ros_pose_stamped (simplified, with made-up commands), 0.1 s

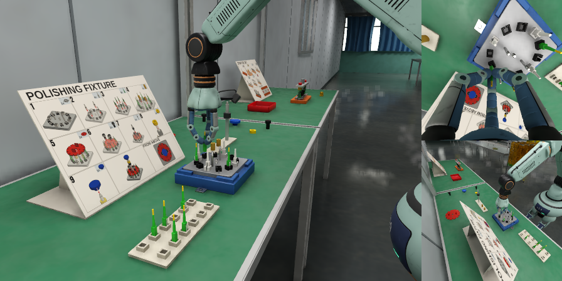R 534 -119 99, 0 0 -100, -7 100 0, 2, tips 0 -9 146, 8 4 147, -8 5 146. Base. Camera 174 649 347, 39 -88 -29, -91 -41 0
pose: {position: {x: 0.5338, y: -0.1188, z: 0.0986}, orientation: {x: -0.036, y: 0.999, z: -0.002, w: 0.002}}
gripper: {position: 0.0022}
thumb: {thumb_x: 0.0000, thumb_y: -0.0090, thumb_z: 0.1465}
index: {index_x: 0.0076, index_y: 0.0041, index_z: 0.1466}
middle: {middle_x: -0.0082, middle_y: 0.0050, middle_z: 0.1462}
base: {forward: 0.0000, left: 0.0000, turn_left: 0.000}

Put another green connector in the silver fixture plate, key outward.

pose: {position: {x: 0.5338, y: -0.1188, z: 0.0946}, orientation: {x: -0.075, y: 0.997, z: -0.002, w: 0.002}}
gripper: {position: 0.0000}
thumb: {thumb_x: 0.0000, thumb_y: -0.0062, thumb_z: 0.1451}
index: {index_x: 0.0043, index_y: 0.0015, index_z: 0.1446}
middle: {middle_x: -0.0044, middle_y: 0.0037, middle_z: 0.1443}
